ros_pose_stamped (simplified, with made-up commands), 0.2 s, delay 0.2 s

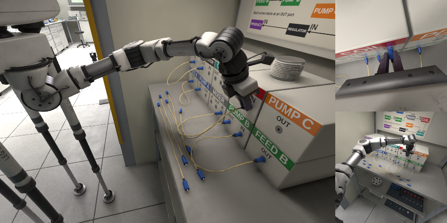R 922 133 182, 45 25 -86, 47 -88 -1, 13. Base. Camera 787 -355 454, -22 80 -56, 97 26 0
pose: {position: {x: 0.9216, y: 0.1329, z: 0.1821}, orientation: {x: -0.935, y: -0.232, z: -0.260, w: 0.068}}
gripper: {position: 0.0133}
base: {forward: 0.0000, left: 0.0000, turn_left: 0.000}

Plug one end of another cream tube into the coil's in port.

pose: {position: {x: 0.9230, y: 0.1335, z: 0.1812}, orientation: {x: -0.934, y: -0.232, z: -0.265, w: 0.066}}
gripper: {position: 0.0263}
